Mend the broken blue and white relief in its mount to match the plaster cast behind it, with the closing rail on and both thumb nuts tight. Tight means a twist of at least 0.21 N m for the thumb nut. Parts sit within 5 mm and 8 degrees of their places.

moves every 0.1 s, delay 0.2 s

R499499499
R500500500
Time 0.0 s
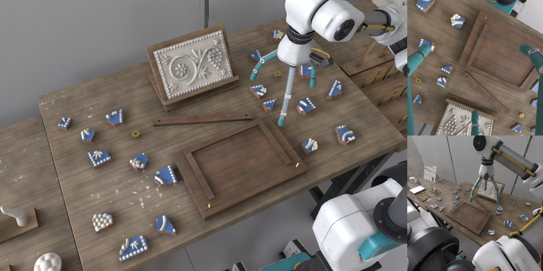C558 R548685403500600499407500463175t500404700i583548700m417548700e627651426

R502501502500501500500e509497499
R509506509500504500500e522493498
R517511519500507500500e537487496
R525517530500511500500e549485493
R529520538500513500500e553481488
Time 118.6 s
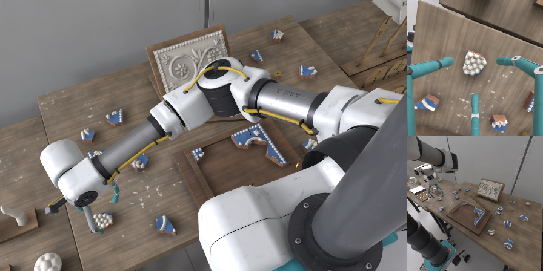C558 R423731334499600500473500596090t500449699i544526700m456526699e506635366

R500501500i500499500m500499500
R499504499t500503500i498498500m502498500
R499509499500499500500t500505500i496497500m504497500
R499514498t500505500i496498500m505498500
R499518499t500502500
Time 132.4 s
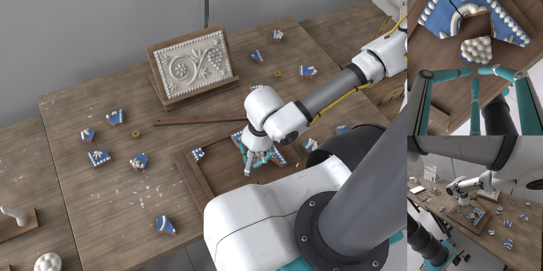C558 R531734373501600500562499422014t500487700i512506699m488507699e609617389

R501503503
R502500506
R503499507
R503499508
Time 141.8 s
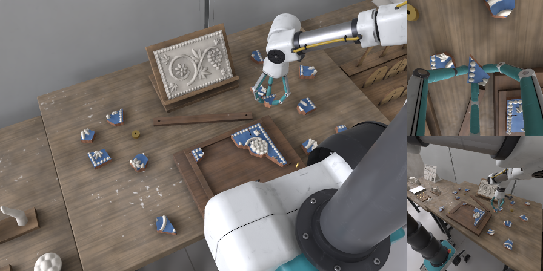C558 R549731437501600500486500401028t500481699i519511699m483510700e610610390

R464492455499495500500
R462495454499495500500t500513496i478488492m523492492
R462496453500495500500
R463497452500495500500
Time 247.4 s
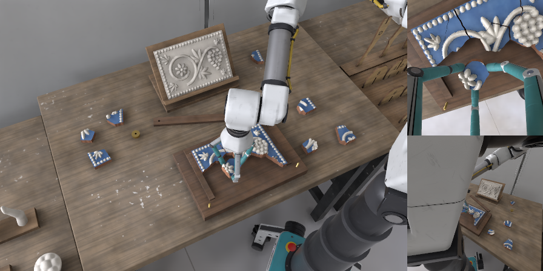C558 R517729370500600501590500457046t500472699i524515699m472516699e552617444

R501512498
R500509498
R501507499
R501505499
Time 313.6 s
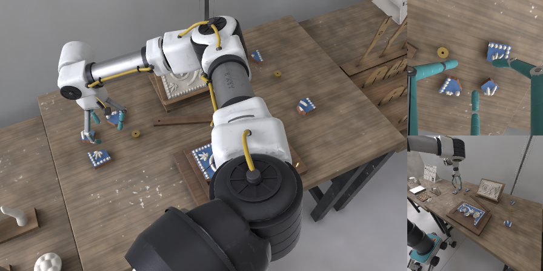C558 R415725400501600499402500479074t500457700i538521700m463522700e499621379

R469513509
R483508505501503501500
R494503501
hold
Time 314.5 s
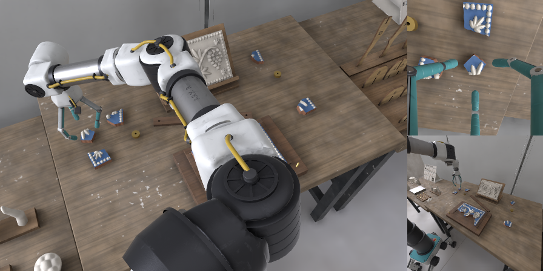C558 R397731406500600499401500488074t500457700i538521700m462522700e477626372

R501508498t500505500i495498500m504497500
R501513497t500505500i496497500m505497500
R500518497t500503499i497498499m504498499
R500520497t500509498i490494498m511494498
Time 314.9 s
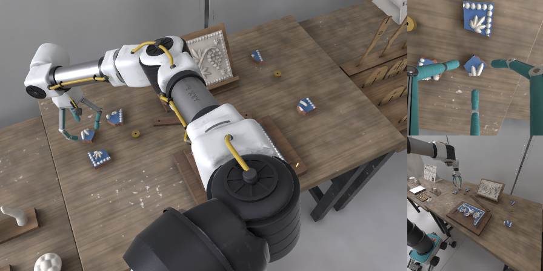C558 R397733406500600499401500488066t500461700i534520700m465520700e477627372

R500520498t500501500i499500500m501500500
R501518499501500500500
R501513498
R501508499e493503496
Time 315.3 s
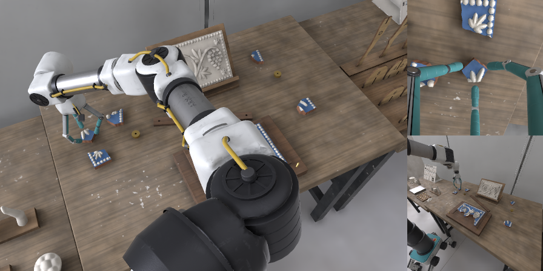C558 R397740405500600499401500488054t500466699i529517699m472516699e475631369

hold
R500500499
hold
hold
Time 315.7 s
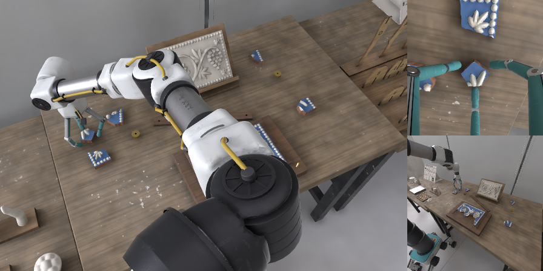C558 R397744406500600499401500488060t500464700i532518699m469518700e473633368

Rt500503500i498498500m502498500
Rt500505500i496497500m504497500
Rt500505500
Rt500505500i496498500m505498500
Rt500505500i496498500m505498500
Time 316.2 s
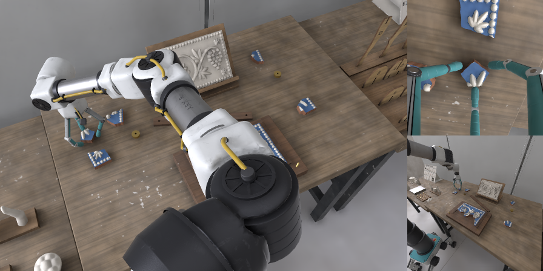C558 R397744405500600499401500488053t500467700i529516699m471516700e473633368

Rt500505500i496498500m505498500
Rt500505500i496498500m504497500
Rt500505500i496498500m504497500
Rt500500499i496498500m500499500
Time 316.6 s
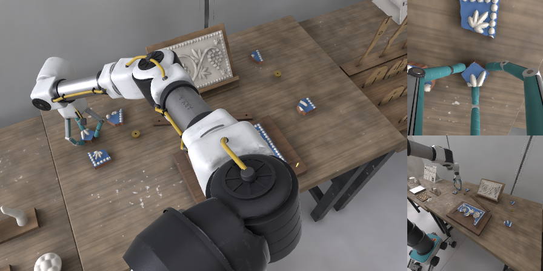C558 R397744405500600499401500488041t500474700i524514700m477514700e473633368

Rt500504498i495497498m506497498
Rt500511497i487493496m514492496
Rt500518495i481489493m522488492
Ri480489493m522487492
hold
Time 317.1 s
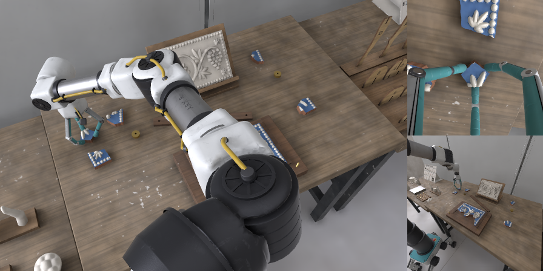C558 R397744405500600499401500488038t500476699i522513699m478513699e473633368

Ri480489493m521485492
hold
hold
hold
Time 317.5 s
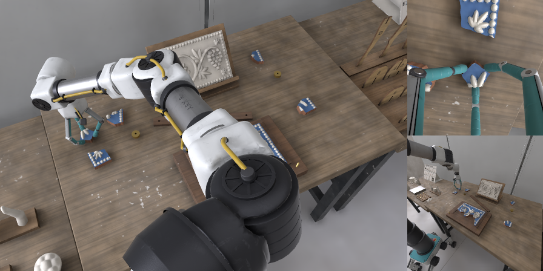C558 R397744405500600499401500488037t500477698i522512699m478513699e473633368

hold
R501497498
hold
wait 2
R501493499t500515496i480490494
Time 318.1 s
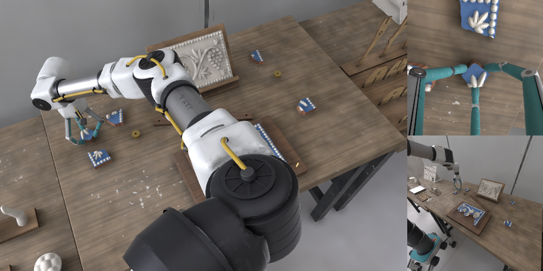C558 R397744405500600499401500488036t500477698i522512699m478513699e474632368

R503486498
R509471498500498500500
R517460495500496500500
R529458493500492500500
R540465489500489500500
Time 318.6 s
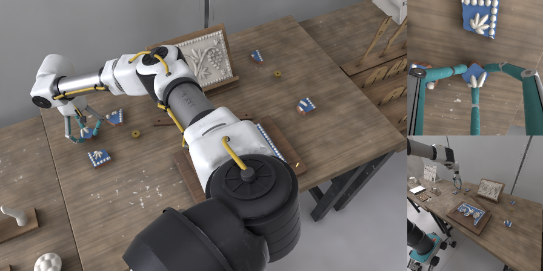C558 R398740405500600499401500488036t500477698i521513699m478513699e476630370

R551478486500486500500e557482517
R557487484499484500500
R561494482499483499500
R563496481499483499500
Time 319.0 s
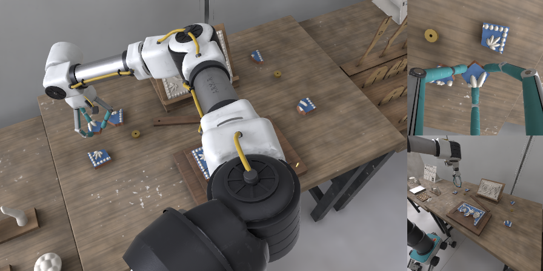C558 R410728403500600500403500476036t500477698i521513699m478513699e494623378

R563498480499483499500
R563498481500483500500
R562498481500483500500e559489494
R562497482500483500500
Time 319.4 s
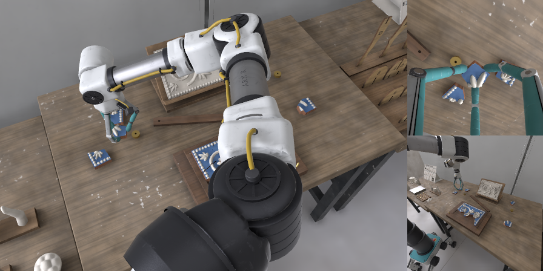C558 R432726397500600500410500457036t500477698i521513699m478513699e516619380

R562497482499483499500
R562498482499483499500
R562497483499483499500
R562496484500483500500
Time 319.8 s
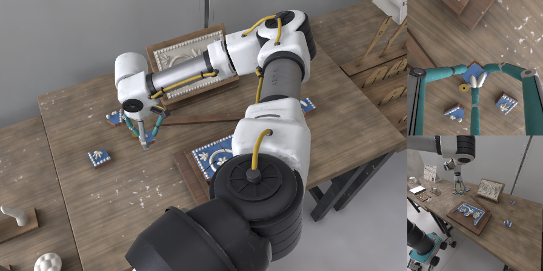C558 R454726392500600500420500439036t500477698i521513699m478513699e537615378

R562496484500483500500
R562498484500483500500t499514497i480491494m522487492
R562499484499483499500
R562499484500483499500
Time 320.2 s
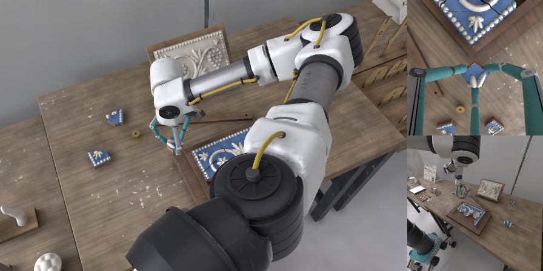C558 R475725387500600500435500424036t500477698i521513699m478513699e556611371

R563498484500483499500
R563499483500483500500
R564499482500483500500e543482458
R564500482500483500500
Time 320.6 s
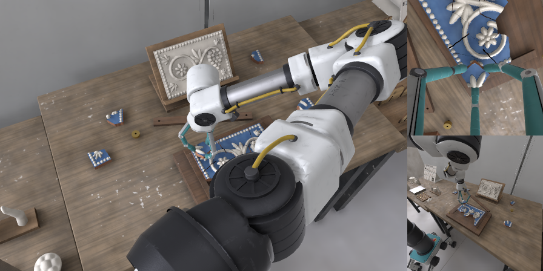C558 R497726382501600500452500413036t500476699i521513699m478513699e573606360

R562499482500483500500
R560498483500483500500e531479457
R557503483500482499500
R552508484500482499500
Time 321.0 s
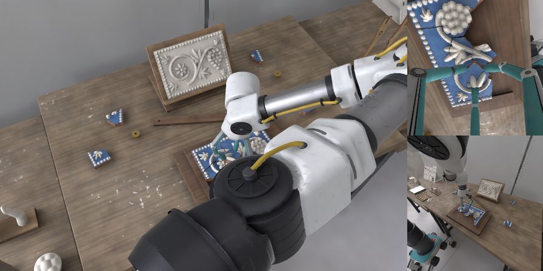C558 R520726377500600500470500404036t500476699i521513699m478513699e588599345

R540508488500485499500
R526505493500490500500e507493487
R512502497500495500500
R504500498
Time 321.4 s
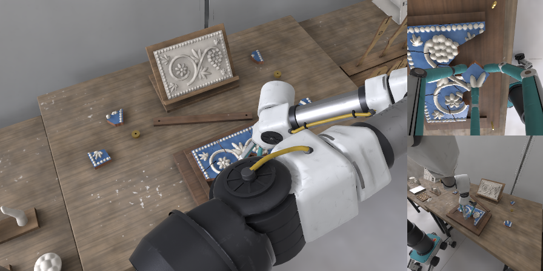C558 R538728372501600500491500400036t500477699i521513699m478513699e595593334

Rt499514496i481492494m523487491
hold
hold
hold
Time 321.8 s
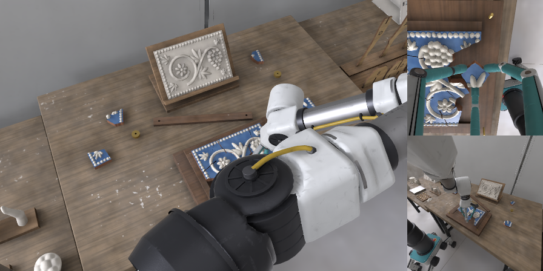C558 R541729371501600500495500400036t500477699i521513699m478513699e596592332

R499499499
R498500500
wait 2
R499499499
hold
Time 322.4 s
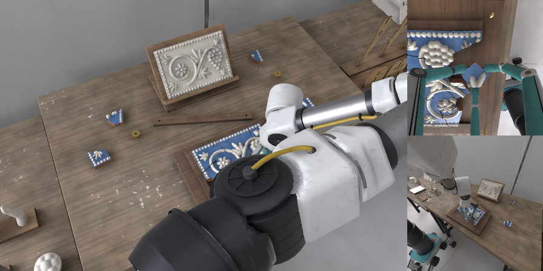C558 R541729372501600500495500400036t500477699i521513699m478513699e596592333

hold
R500505499500499500500
R501511500500498500500
R501515500t499514496i482493494
R500514500
R500511498
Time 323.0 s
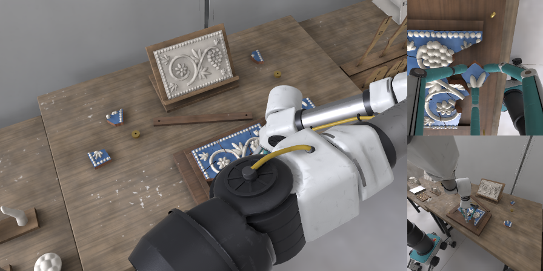C558 R541731372501600500497500400036t500477699i521513699m478513699e595593334

R500509498
R500506498
R500504499
R500501499
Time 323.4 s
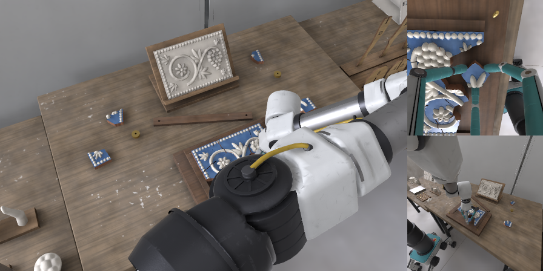C558 R542736372501600500497500400036t500477699i521513699m478513699e593594337

Rt499510497i486494496m517489494
Rt500503499i495498499m506496498
Rt500499500i501500500m499500500
Rt500499500i501501500m499501500
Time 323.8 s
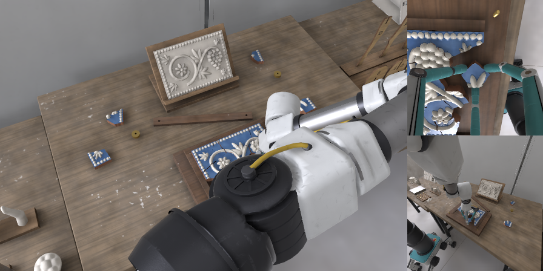C558 R542736372501600500497500400037t500477699i521513699m478513699e593595338

Rt500498500i501501500m499501500
Rt500498500i502501500m499501500
Rt500497500i502501500m498501500
Rt500498500
Rt500498500m499500500
Ri501500500
Rt500498500
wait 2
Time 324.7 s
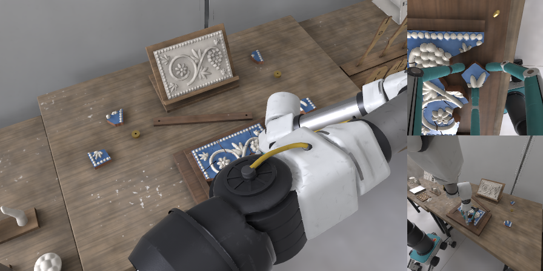C558 R542736372501600500497500400047t500470699i525515699m474515699e593595338

hold
R499495499
R499491499
R500486499
R500483498
R500483498e506496489
R500486497t500501500i498499500m502499500
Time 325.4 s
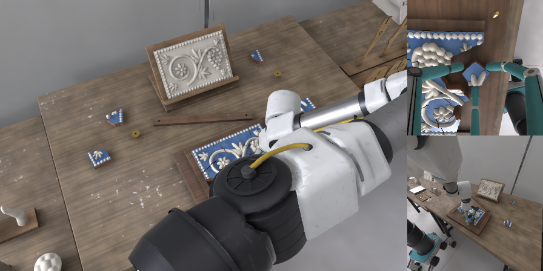C558 R542734372501600500497500400047t500470699i526515699m474515699e594594336

R502491494500506500500t500503500i497498500m503498500
R505495489500513500500i496498500m504497500
R508498486500519500500t500503500i497498500m504497500
R509499483500521500500t500506500i497498500m504498500
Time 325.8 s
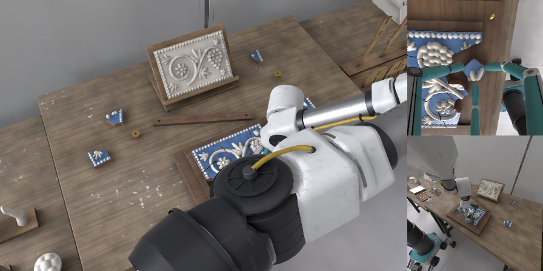C558 R542730371500600500496500400044t500471699i524514699m475515699e596592333

R509499483500521500500t500509500i497498500m504498500e507498486
R509500484500519500500t500503500i497498500m504498500
R506505489500513500500t500503500i497498500m504498500
R503510494500507500500t500502500i497498500m503498500
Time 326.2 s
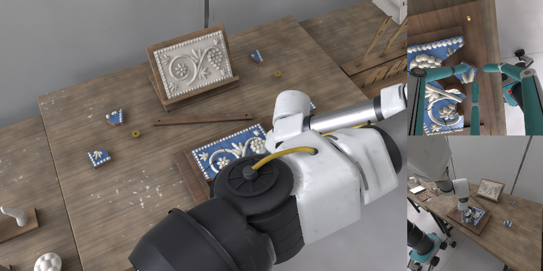C558 R545729366500600500473500404032t500478699i520511699m480511699e598591328

R500514498i497499499m503498499
R499514500t500507498i490495497m510494497
R498512500t500500501i499500500m501499500
R498509499t500505499i493496499m507496498
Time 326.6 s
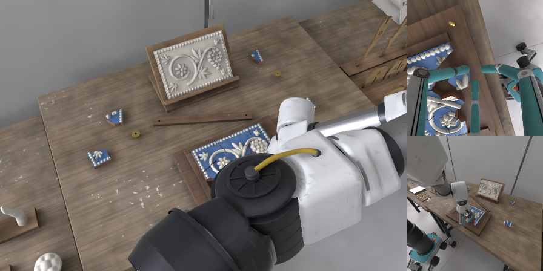C558 R547732364500600500461500408024t500482699i516509699m484509699e598592328

R498506501t500497501i504502502m495503502
R496503502t500498501e494500511
R495501504
R494499505i502501501
